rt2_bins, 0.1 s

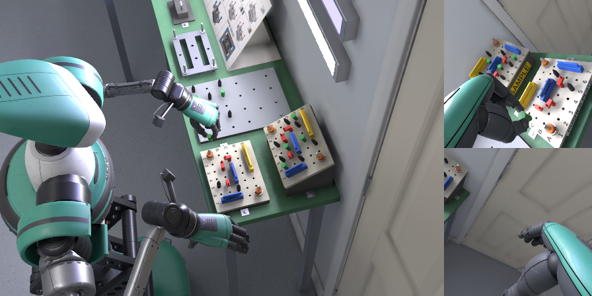R 350 -225 341, 0 0 -100, 100 0 0, 96, tips 15 -12 123, 21 106 124, 4 106 125, -13 107 122, -28 104 102. L 375 210 130, 12 0 -99, -89 44 -11, 3, tips 15 -33 124, 16 -58 126, 7 -44 66, -10 -41 59, -21 -40 53. Base. Camera 336 -831 1652, 4 55 -84, 99 -14 -4

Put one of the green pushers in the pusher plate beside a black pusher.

0 128 128 128 128 128 128 0 128 128 128 128 128 128 128 128 128 128 128 128 128 128 128 130 106 123 127 130 128 255 128 128 128 128 128 128 128 128 128 128 128 128 128 128 128 128 128 128
